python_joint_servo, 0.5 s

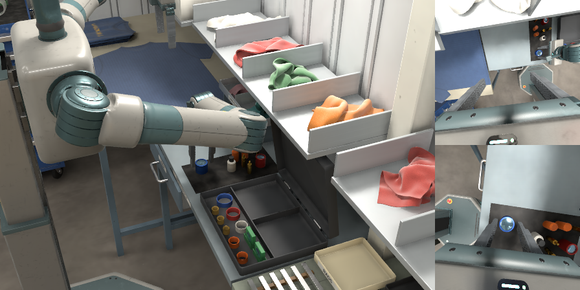R joints 69 0 -106 91 67 -66 7, 467 162 48, 0 17 -99, 100 0 0, 56. L joints 72 70 -47 125 101 -115 55, 439 407 417, 0 0 -100, 0 -100 0, 128. Torso joints 784. Base. Camera 7 -1286 1191, 28 77 -58, 94 -35 -2
right.servo_j([1.212, 0.002, -1.847, 1.584, 1.171, -1.144, 0.117])
right.gripper.move(0.056)
left.servo_j([1.260, 1.228, -0.814, 2.188, 1.762, -2.006, 0.963])
left.gripper.move(0.128)
torso.move(0.784)
base.move(0.000, 0.000, 0.000)

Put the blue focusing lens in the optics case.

right.servo_j([1.206, 0.001, -1.850, 1.576, 1.165, -1.140, 0.114])
right.gripper.move(0.051)
